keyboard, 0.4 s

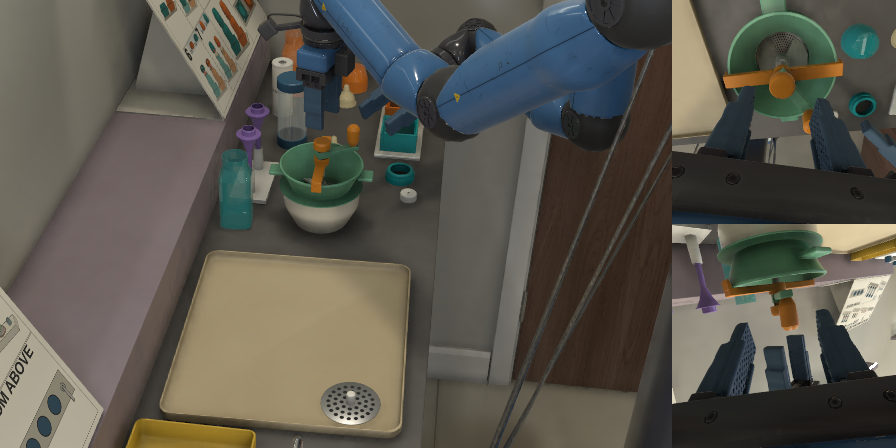R 94 870 1542, -74 35 -58, 62 0 -78, 55. L 1 831 1481, 1 100 0, 40 0 92, 50. Base. Camera 1034, 2 58 82, 100 -3 0

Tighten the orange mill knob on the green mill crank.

R> d3 w3 i1 l2 z39 L> a3 s8 q4 z40
